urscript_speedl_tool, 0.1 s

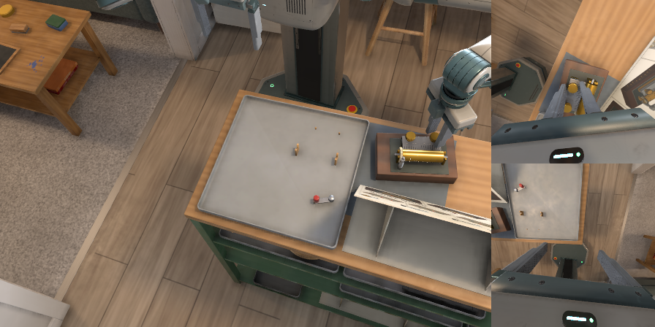R -141 769 764, 0 100 0, -90 0 43, 128. L 354 1012 588, 0 100 0, 28 0 -96, 34. Camera 1955, -12 87 47, 99 14 0

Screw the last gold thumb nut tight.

speedl(in_tool([0.000, 0.000, 0.000, 0.00, 0.00, 0.00]), a=5) # right
rq_move(0) # right
speedl(in_tool([0.004, -0.004, 0.001, 0.00, 0.00, 0.00]), a=5) # left
rq_move(201) # left
